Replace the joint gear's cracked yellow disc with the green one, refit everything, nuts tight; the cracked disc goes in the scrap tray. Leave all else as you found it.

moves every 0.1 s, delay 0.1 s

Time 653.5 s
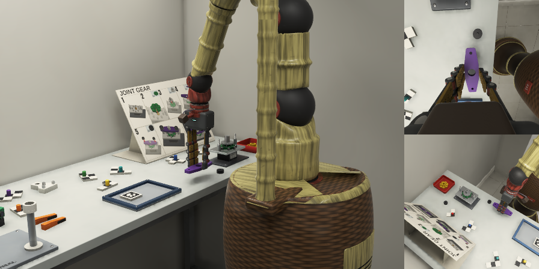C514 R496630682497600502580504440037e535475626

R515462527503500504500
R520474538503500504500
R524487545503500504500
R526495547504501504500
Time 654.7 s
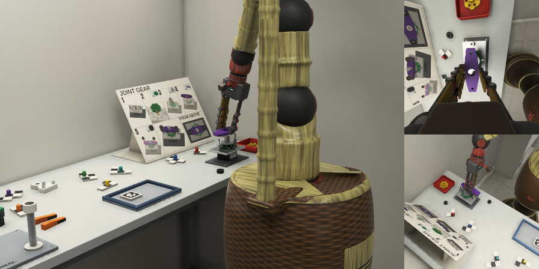C514 R523616732480597514577524441037e549480645

R501506501
R500501498
hold
hold
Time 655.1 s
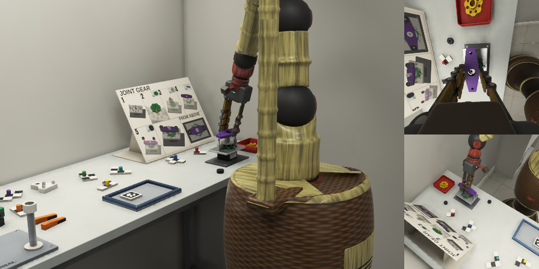C514 R524619734481597515577524441037e549481646

hold
hold
hold
R499497498
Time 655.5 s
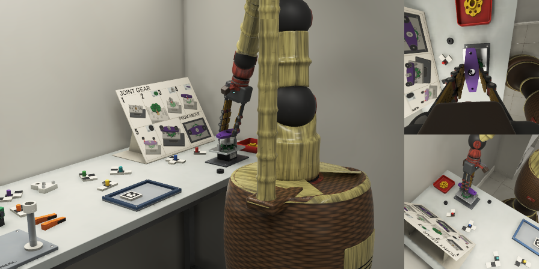C514 R524619734481597515577524441037e549481646

hold
hold
hold
R500501498
R500503498
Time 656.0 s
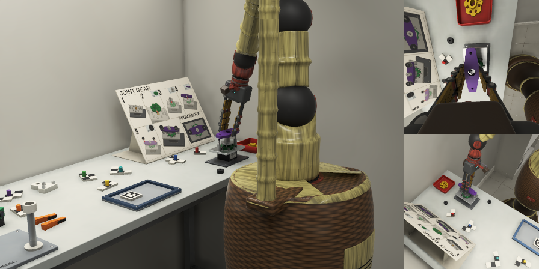C514 R523619734481597515577524441037e549481646

R500503499
hold
R499499500
R498499500
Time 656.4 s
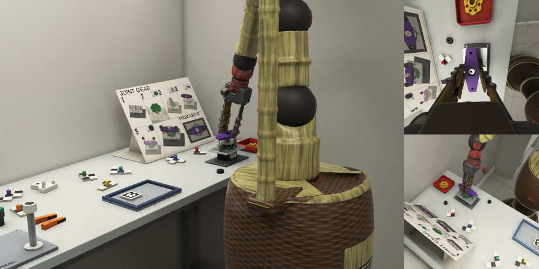C514 R523620734481597515577524441037e549482647

R498499500498500498500
R498498500496500494500
R497498501493500490500
R497497501491500489500
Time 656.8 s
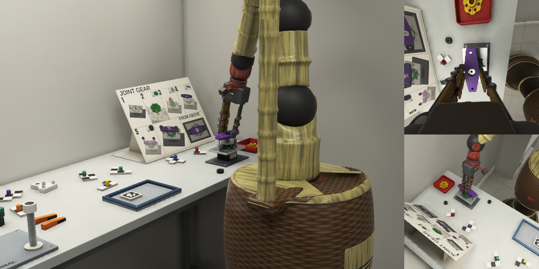C514 R523621734484598512578520440037e547483649

R498498500492500490500
R499498499495500493500
R500498498498500496500
R501499498
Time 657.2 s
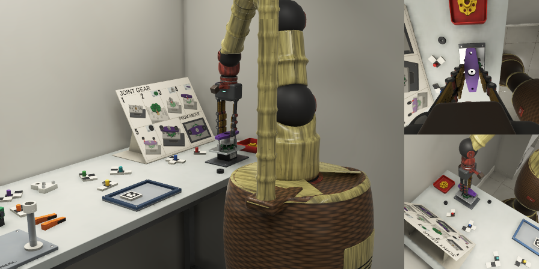C514 R522620735499600500579501439037e542486654

R501501498
R500502499
R500501499
hold
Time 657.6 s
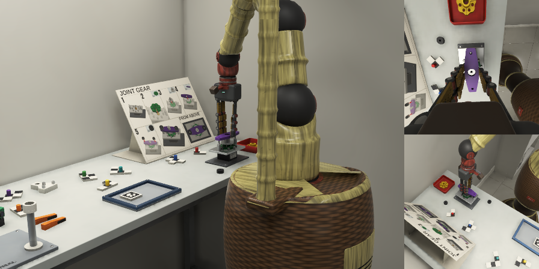C514 R522621735500600500579500439037e542486655

hold
hold
hold
R500503498
R500508499
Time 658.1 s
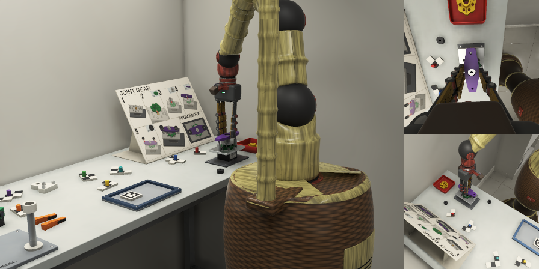C514 R522622735500600500579500439037e542486655

R500510499
R500508499
R500504498
hold
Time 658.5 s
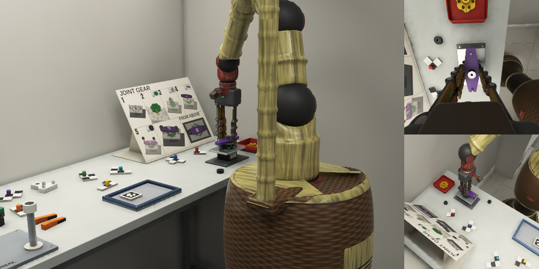C514 R522626735500600500579500439037e542488657

hold
R500501498500500500511
hold
hold
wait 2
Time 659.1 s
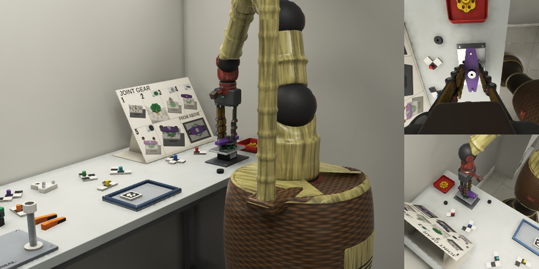C514 R522626735500600500579500439037e542488657

hold
hold
R501497498
hold
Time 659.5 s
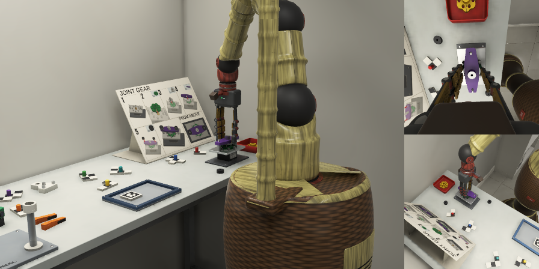C514 R522626735500600500579500439048e542488657

hold
hold
R500490499
R500481497500498500494
R497474486500488500500
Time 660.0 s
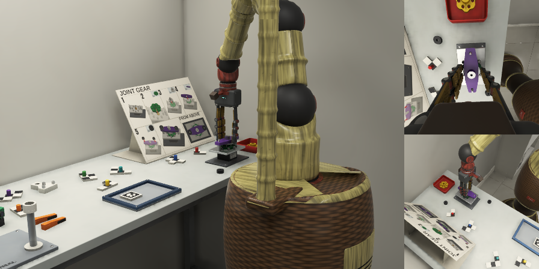C514 R522625735500600500579500439048e542488656

R495475473500477500500
R492483463501464500500
R491492458500455500500
R492498458500451499500
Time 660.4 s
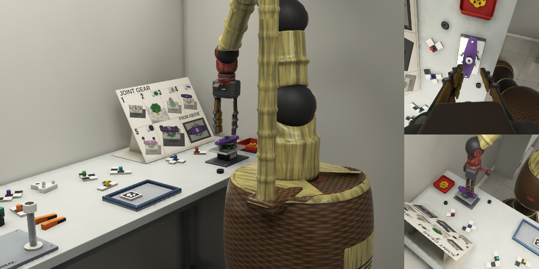C514 R519616723500600501597501475042e542479643

R492500460500450499500
R493504462499450500500
R493509464499450500500
R494520470499450500500
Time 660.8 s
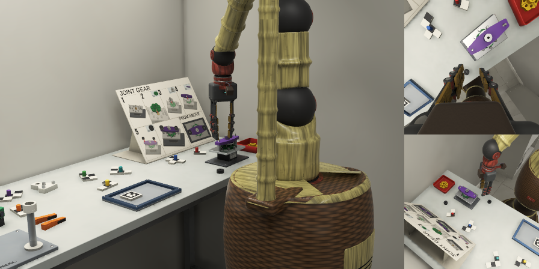C514 R516618707500600501588500547042e542476634

R495530477500450500500
R497537485500455500500
R499538491500463500500
R500530495500476500500
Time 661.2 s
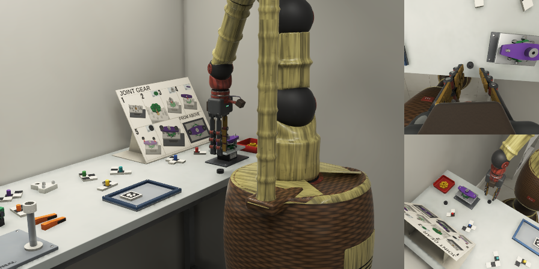C514 R514631698500600500539500592042e538481639

R501521497500488500500
R501509499
hold
R500497499501500501500
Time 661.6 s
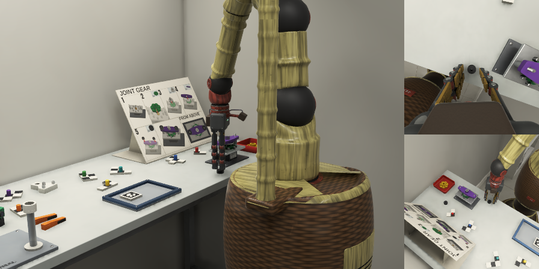C514 R514640698500600500523500597042e537484643

hold
hold
R500504499
R500509499500500500471
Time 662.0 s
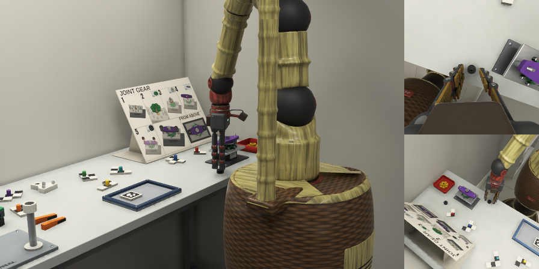C514 R514639698499600500522500597042e537484642

R500511499
R500509499
R501505499
hold
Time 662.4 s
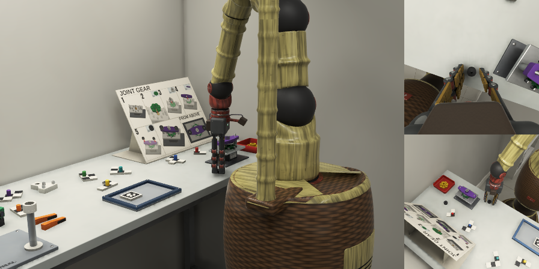C514 R514644698500600500522500597037e536487645

hold
hold
hold
hold
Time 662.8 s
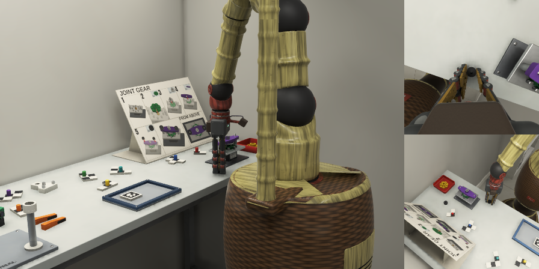C514 R514644698499600500523500597024e536487645

R500489499500497500500
R500479499500492500500
R500467500500478500500
R501460501500463499500
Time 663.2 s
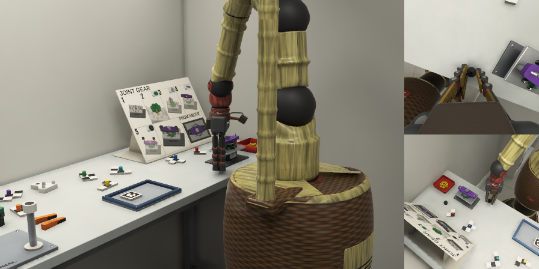C514 R514639698499600500514500599024e538482641

R500458505500453499500
R500462509500449500500
R500467515500448500500
R500471520500448500500
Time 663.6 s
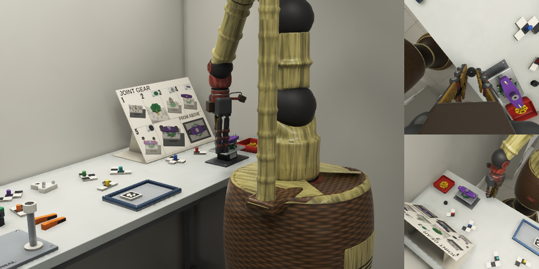C514 R514623701499600500448499585024e541476634

R500480528500447499500
R500489534500448500500
R500496538501451500500
R500500538501457500500
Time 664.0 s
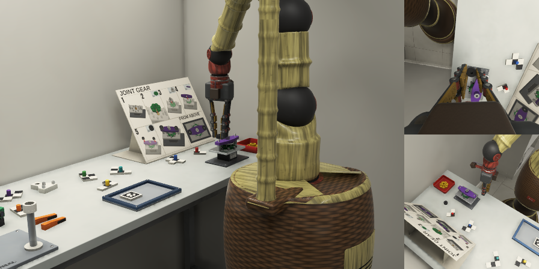C514 R514616714500600499403500526024e540478641

R500505527501472500500
R501509513501487500500
R501506503
R500500499501499500500
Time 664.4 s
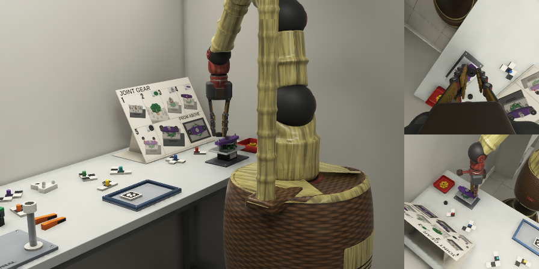C514 R514619724500600499400500491024e539482648

hold
hold
R500503499
R500507499
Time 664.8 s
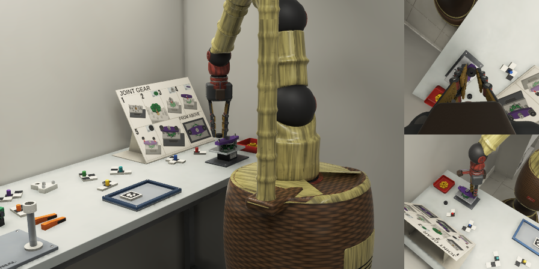C514 R514619724500600500400500490024e539483648

R500509498
R500507498
R500508498
hold
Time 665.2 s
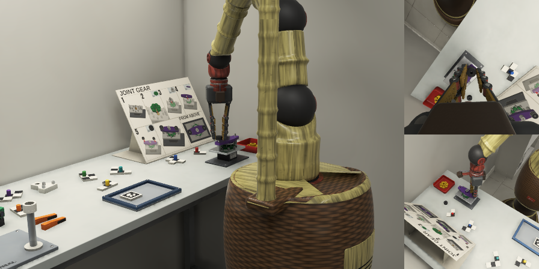C514 R514622724500600500400500490024e539484649

hold
R501500499501523501500
R501500499501546500500
R501500499500556500500
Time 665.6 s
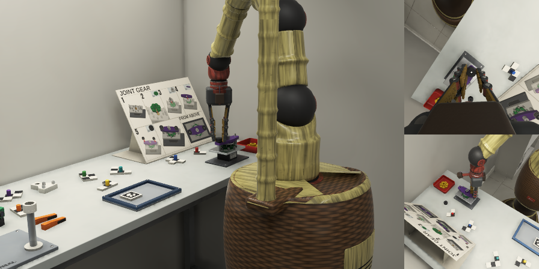C514 R514623724500600500401500512024e539484649

R501500499500557501500
R501500499500558500500
R501500499500558500500
R501500499500558501500
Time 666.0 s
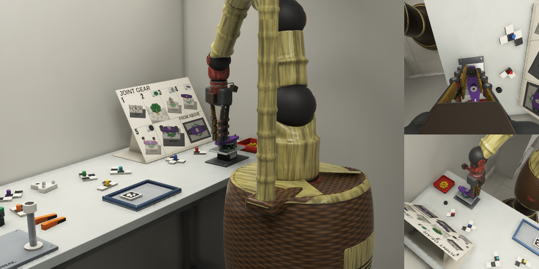C514 R513623724500600500442500581024e538484649

R501500499499558501500
R501500499499558501500
R501500499500557500500
R501500498499557500500
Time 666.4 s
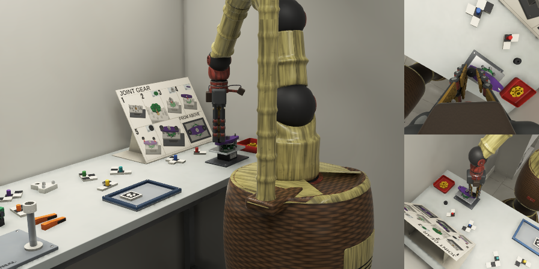C514 R514623724500600500522500598024e539484649

R501500498499558500500
R501500498499558500500
R501500498499558500500
R501500498499558501500
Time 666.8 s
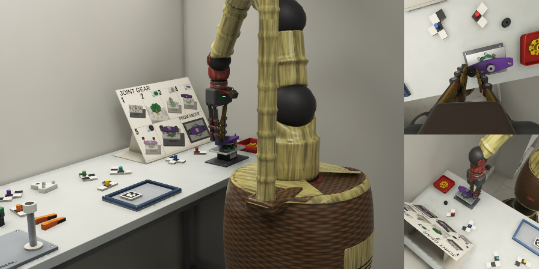C514 R514623724500600501581500558024e539484649

R501500498499557501500
R501500498499557501500
R500500498500558501500
R500500498500558501500
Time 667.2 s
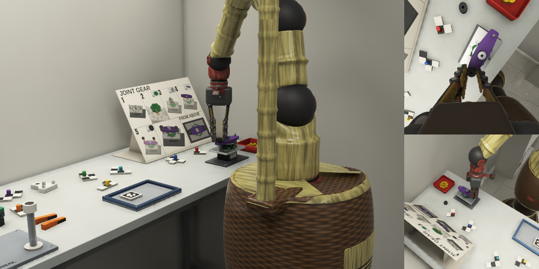C514 R514623724500600500595500469024e539484649

R500500498500558501500
R500500499500558501500
R500500499500558501500
R500500499500558501500
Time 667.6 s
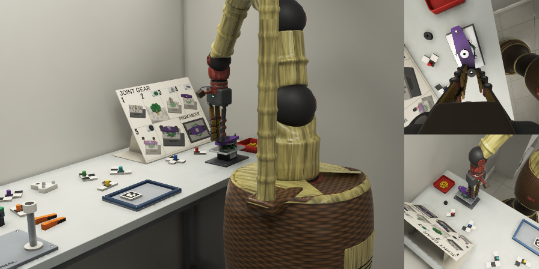C514 R514623724500600500550500413024e539484649

R500500499500557501500
R500500499500557501500
R500500499500558500510
R500500499500558500500
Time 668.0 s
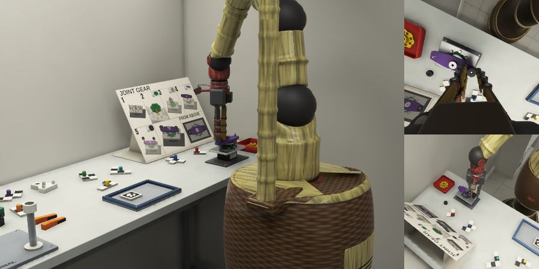C514 R514623724500600500459500409024e538484650

R500500499500554501500
R501500499500535501500
R501498499500509500500
R500497499500479500500
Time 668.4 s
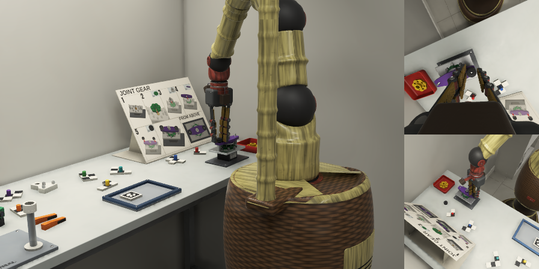C514 R514624724500600500414500449034e539484650

R500497498500456500500
R500498498501445500500
R500498499501443500500
R500498498500443500500
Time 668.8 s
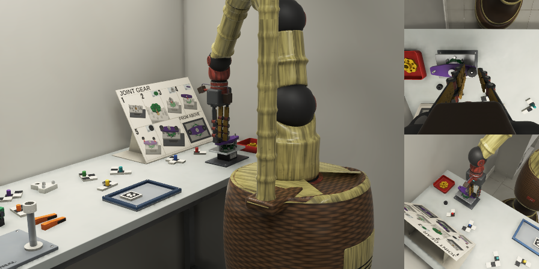C514 R514623724500600500461500408034e539484649

R500498499500443500500
R500498499501443500500
R501498499501443500500
R501498498500443500500
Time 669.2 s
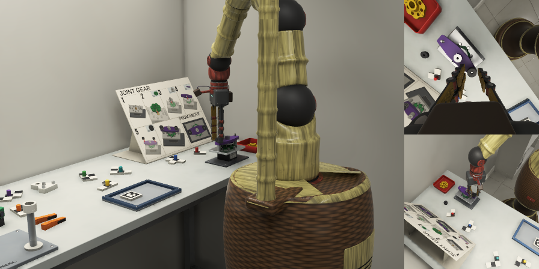C514 R514623724500600500542500409034e539484649

R500499498500443500500
R500499499501443500500
R500498499501443500500
R500498498501443500500
